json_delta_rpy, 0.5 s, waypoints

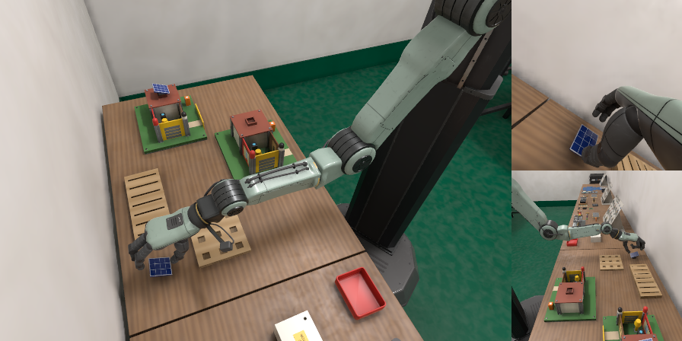R 754 -343 872, 31 -21 -93, 76 -53 38, 64, tips 19 15 149, 31 98 150, 9 98 150, -13 48 80. Base. Camera 914 95 1675, -52 -41 -75, -63 78 1

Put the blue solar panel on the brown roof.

{"arm": {"position": {"x": -0.4, "y": -1.5, "z": -34.5}, "thumb": {"thumb_x": 0.1, "thumb_y": -0.3, "thumb_z": 0.0}, "index": {"index_x": 0.0, "index_y": 0.1, "index_z": 0.0}, "middle": {"middle_x": 0.0, "middle_y": 0.1, "middle_z": 0.0}, "ring": {"ring_x": 0.0, "ring_y": 0.1, "ring_z": 0.5}}, "base": {"forward": 0.0, "left": 0.1, "turn_left": 0.0}}
